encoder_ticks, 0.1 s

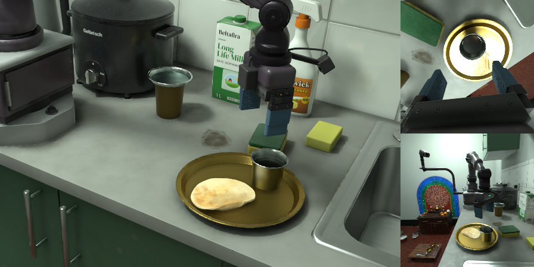R joints -1 56 12 67 -12 58 -36, 526 69 142, 0 0 -100, 77 -64 0, 90. Camera 806 -708 552, -40 78 -49, 87 49 6
2040,2687,2188,2811,1911,2707,1639,90

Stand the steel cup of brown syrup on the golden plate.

done
